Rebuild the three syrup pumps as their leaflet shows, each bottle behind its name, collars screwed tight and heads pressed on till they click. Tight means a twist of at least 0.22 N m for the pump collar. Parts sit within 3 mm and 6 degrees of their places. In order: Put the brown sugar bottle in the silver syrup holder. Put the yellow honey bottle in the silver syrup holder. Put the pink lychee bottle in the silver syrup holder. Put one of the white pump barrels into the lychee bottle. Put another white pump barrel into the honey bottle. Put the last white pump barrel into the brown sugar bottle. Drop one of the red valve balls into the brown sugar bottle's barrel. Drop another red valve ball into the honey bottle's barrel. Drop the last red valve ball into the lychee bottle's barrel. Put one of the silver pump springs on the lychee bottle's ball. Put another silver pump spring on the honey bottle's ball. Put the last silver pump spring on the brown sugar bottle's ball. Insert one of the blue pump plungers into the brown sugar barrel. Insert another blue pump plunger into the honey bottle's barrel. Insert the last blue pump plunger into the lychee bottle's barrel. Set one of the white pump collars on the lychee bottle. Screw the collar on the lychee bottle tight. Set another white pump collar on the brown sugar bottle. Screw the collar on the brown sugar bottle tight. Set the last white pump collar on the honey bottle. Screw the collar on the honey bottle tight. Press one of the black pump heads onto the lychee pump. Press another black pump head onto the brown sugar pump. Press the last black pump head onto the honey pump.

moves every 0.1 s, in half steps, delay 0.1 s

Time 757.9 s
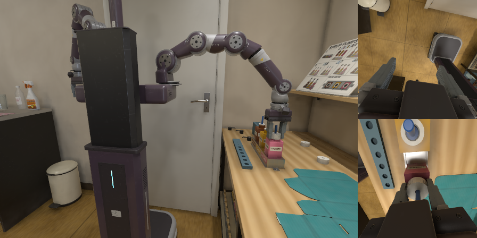C514 R610571431500600500596500473043e560466443 L338531523500600500598500481094e369417498

R498498502502608500500
R498498502502608500500
R498498502502608500500
R498498502502608500500
R498498502502608500500
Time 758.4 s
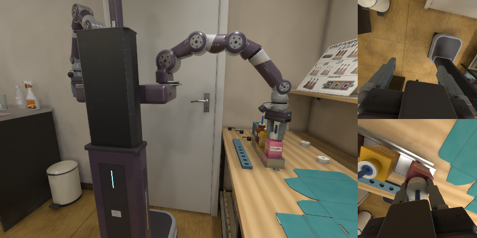C514 R610571431500600500525500403043e560467443 L338531523500600500598500481094e369417498

R498498502502582500500
R498498502502538500500
hold
hold
R498498502500546500500
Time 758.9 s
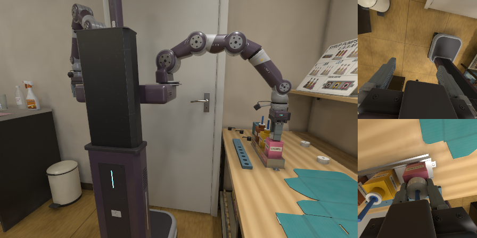C514 R610571431500600500477500403043e560467443 L338531523500600500598500481094e369417498

R498498502500592500500
R498498502502606500500
R498498500502608498500
R498498502502608498500
R498496502502608500500
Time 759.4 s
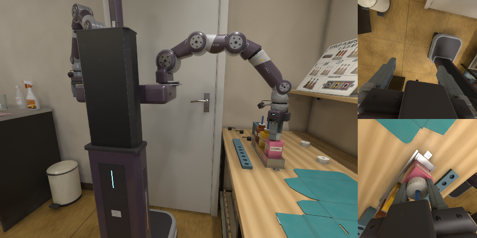C514 R610571431500600499411500455043e560467443 L338531523500600500598500481094e369417498

R498498502502608500500
R498498502500608498500
R498498502500608500500
R500498502500608500500
R500498500500610498500
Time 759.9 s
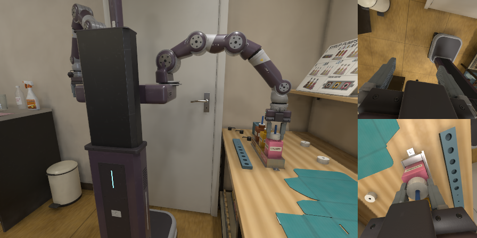C514 R610571431499600500416500555043e560467443 L338531523500600500598500481094e369417498

R498498500500608498500
R498498500500608500500
R498498500500600500515
R498498502500562500512
hold
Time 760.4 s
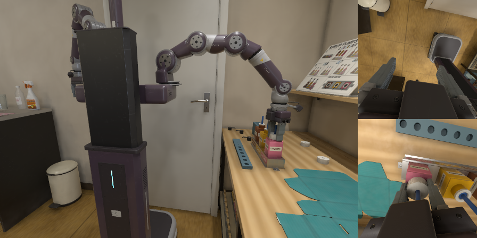C514 R610571431500600500498500600057e560467443 L338531523500600500598500481094e369417498

R498498500500502498500
R498498500500492498500
R498498500500454500500
R498498500500412500500
R498498500500396500500
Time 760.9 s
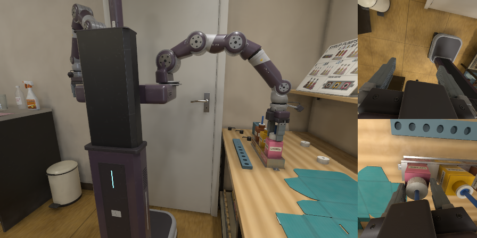C514 R610571431500600500477500597055e560467443 L338531523500600500598500481094e369417498

R498498500500392500500
R498498500500392500500
R498498500500394500500
R498498500500392500500
R498498502500392500500
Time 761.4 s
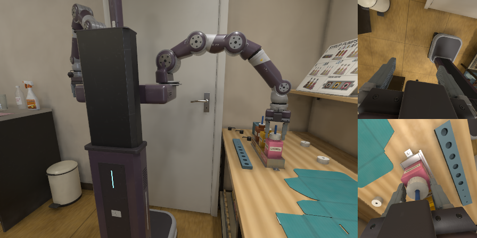C514 R610571431500600500405500530055e560467443 L338531523500600500598500481094e369417498

R500498502500394500500
R498498500500394500500
R498498500500392500500
R498498500500392500500
R498498500500392500500
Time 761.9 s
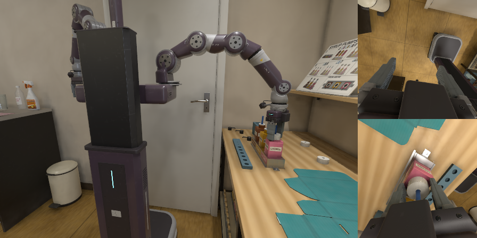C514 R610571431500600500426500433055e560467443 L338531523500600500598500481094e369417498

R498498500500402500500
R498498500500440500500
hold
R498496500498498500500
R498496500498500500482
